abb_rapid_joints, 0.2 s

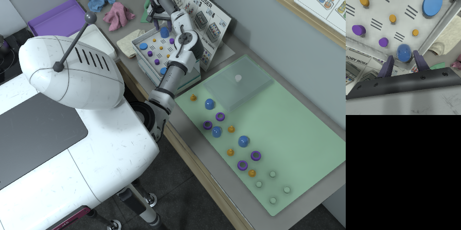R joints -22 100 -98 62 103 -87 42, 636 519 201, 1 0 -100, -65 76 0, 53. Torso joints 663. Base. Camera 175 -487 1261, 19 47 -86, 83 -55 -12
MoveAbsJ [-21.9,100.4,-98.5,62.2,102.7,-87.2,42.2], vmax, fine, tool0;
g_MoveTo 52.8;
Set_torso [662.5];
Set_base [0.0,0.0,0.0];

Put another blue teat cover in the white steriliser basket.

MoveAbsJ [-17.1,103.7,-95.2,67.9,104.2,-90.2,46.0], vmax, fine, tool0;
Set_base [-0.2,0.0,0.0];
